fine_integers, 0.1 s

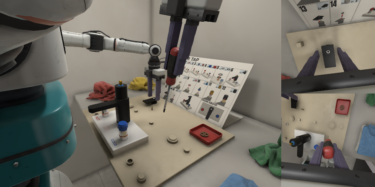R 395 -112 303, 0 21 -98, 0 -98 -21, 29. L 596 240 52, 0 0 -100, 0 -100 0, 61. Base. Camera 117 -397 382, 49 79 -36, 85 -53 -2
39531,-11158,30252,-29281,-31,34,2862,59560,23972,5244,-31394,-45,25,6072,0,0,0

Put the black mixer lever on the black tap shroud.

39521,-11153,30283,-29278,-33,33,32,59574,23964,4489,-31399,-42,4,6072,-17,4,2
